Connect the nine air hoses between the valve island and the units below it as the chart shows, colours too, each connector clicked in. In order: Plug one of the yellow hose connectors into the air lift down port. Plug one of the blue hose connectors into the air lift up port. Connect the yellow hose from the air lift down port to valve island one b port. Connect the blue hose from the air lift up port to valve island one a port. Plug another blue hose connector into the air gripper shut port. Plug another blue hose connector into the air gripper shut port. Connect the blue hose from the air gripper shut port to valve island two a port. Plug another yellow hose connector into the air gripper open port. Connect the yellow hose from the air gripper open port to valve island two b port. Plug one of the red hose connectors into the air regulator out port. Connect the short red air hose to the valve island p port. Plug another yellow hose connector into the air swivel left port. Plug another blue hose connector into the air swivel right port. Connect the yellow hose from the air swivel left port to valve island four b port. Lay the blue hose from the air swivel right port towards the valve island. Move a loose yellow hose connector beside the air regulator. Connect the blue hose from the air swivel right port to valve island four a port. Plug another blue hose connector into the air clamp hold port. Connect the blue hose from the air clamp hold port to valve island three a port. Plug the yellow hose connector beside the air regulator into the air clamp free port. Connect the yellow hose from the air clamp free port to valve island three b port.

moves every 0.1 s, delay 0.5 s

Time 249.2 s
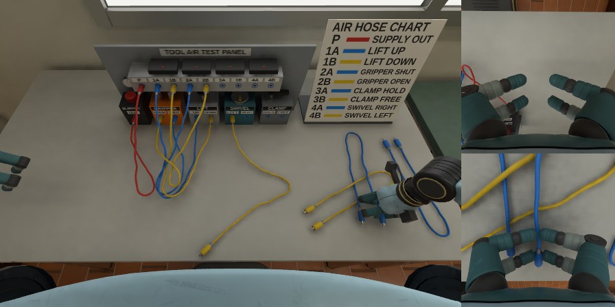C559 R599652296500600503600500500000t519492607i519508607m481512607r481489607e628553240 L387606296501600500400501500028t519522609i519478609m481478609r481522609e376540221 E500560

hold
hold
hold
R494497503500493500500
R486494508500485500500
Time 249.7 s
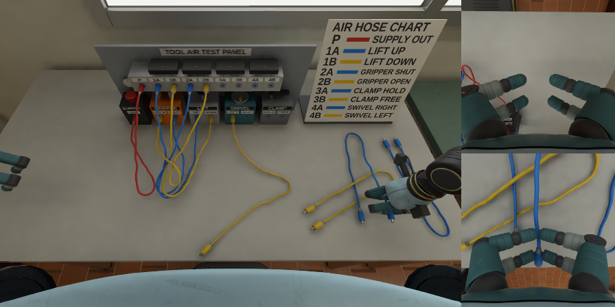C559 R599644296500600503600500501000t519492607i519508607m481512607r481488607e628552234 L387606296501600500400501500028t519522609i519478609m481478609r481522609e376540221 E500560

R476493514500475500500
R468493520500467500500
R462494524500462500500
R459494525499458500500
R457494526500457500500
R456495526500457500500e490502551
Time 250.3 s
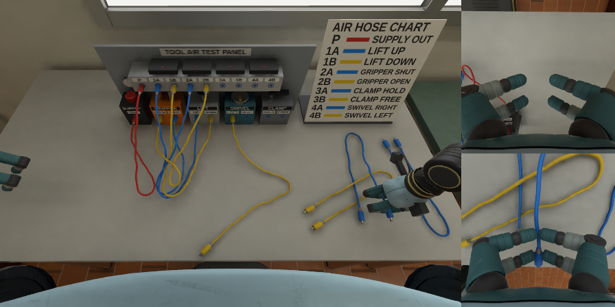C559 R597643297500600503600500509000t519492607i519508607m481512607r481489607e628552235 L387606296501600500400501500028t519522609i519478609m481478609r481522609e376540221 E500560

R456495527500457500500
R456495528500457500500
R455494528500457500500
R455494528500457500500
R454494528500457500500
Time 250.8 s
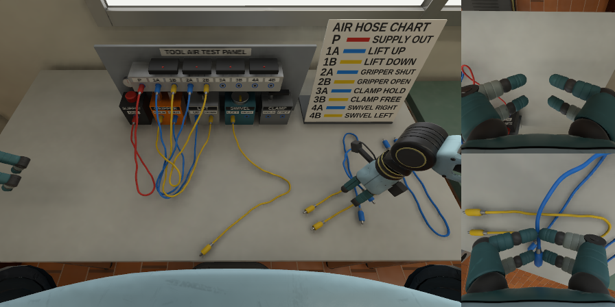C559 R582641306499600502583500556000t519492607i519508607m481512607r481489607e627554250 L387606296501600500400501500028t519522609i519478609m481478609r481522609e376540221 E500560

R455494528501457500500
R455494528501457500500e468498544
R455494528501457500500
R455495527501457500500
R455495527501457500500
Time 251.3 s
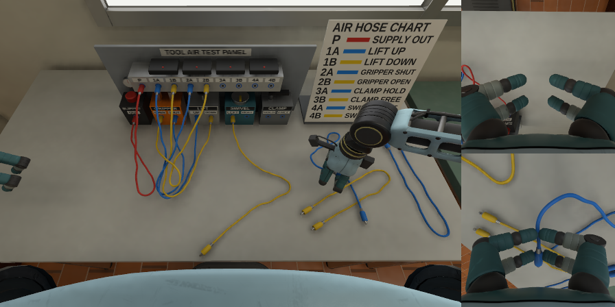C559 R565640317499600500539500592000t519492607i519508607m481512607r481489607e621555270 L387607296501600500400501500028t519522609i519478609m481478609r481522609e376540221 E500560

R456496526501457500500
R458498526500457500500
R459499525500457500500
R460501525501457500500e458502525
R461503523501457501500
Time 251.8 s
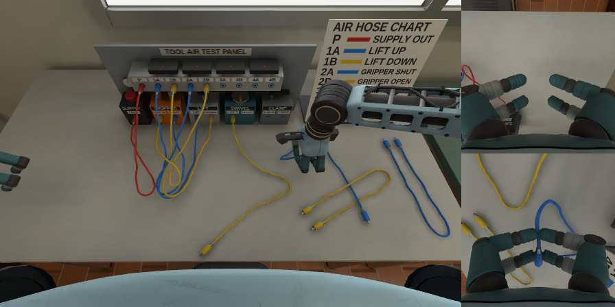C559 R547637328500600500483500599000t519492607i519508607m481512607r481489607e609554287 L387606295501600500400501500028t519522609i519478609m481478609r481522609e376540220 E500560

R463505522502457501500
R465509520501457501500
R467513520502458500500
R470516518502459500500
R474518516502462500500
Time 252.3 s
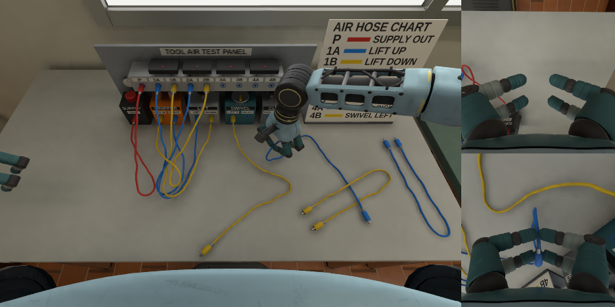C559 R531637337500600499432501574000t519492607i519508607m481512607r481489607e594556298 L387606295501600500400501500028t519522609i519478609m481478609r481522609e376540220 E500560

R480519514502467500500
R486519513501474500500
R492514512e481509501
R497508512501492501500e485504502
R500502510
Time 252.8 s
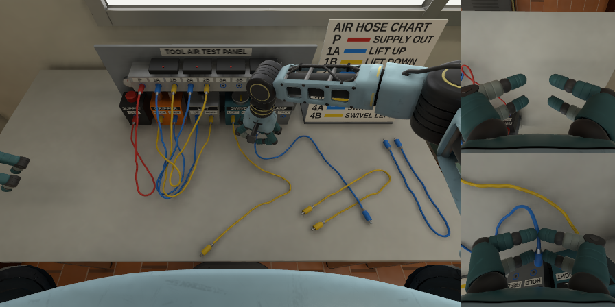C559 R518642345500600500404500526000t519492607i519508607m481512607r481489607e579559304 L388606295501600500400501500028t519522609i519478609m481478609r481522609e376540220 E500560

R501500508
R501499505
R501499503501500500500
Ri500488491
hold
